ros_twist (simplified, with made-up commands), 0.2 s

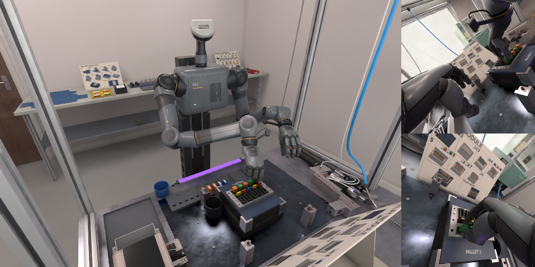R 600 -1 131, 0 0 -100, 95 -32 0, 2, tips 16 33 123, 24 58 124, 6 45 64, -14 42 56. L 549 205 163, 42 -20 -88, -81 35 -47, 55, tips 17 -11 124, 27 -82 125, 6 -83 125, -16 -84 121. Base. Camera 1126 -445 692, -82 33 -47, 38 92 -3

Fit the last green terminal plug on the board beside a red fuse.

right_twist: {linear: {x: -0.003, y: 0.004, z: -0.025}, angular: {x: -0.03, y: 0.00, z: 0.00}}
right_gripper: {position: 0.000}
right_thumb: {thumb_x: 0.000, thumb_y: 0.000, thumb_z: 0.000}
right_index: {index_x: 0.000, index_y: 0.000, index_z: 0.000}
right_middle: {middle_x: 0.000, middle_y: 0.000, middle_z: 0.000}
right_ring: {ring_x: 0.000, ring_y: 0.000, ring_z: 0.000}
left_twist: {linear: {x: 0.000, y: 0.000, z: 0.000}, angular: {x: 0.00, y: 0.00, z: 0.00}}
left_gripper: {position: 0.055}
left_thumb: {thumb_x: 0.000, thumb_y: 0.000, thumb_z: 0.000}
left_index: {index_x: 0.000, index_y: 0.000, index_z: 0.000}
left_middle: {middle_x: 0.000, middle_y: 0.000, middle_z: 0.000}
left_ring: {ring_x: 0.000, ring_y: 0.000, ring_z: 0.000}
cmd_vel: {linear: {x: 0.000, y: 0.000}, angular: {z: 0.00}}
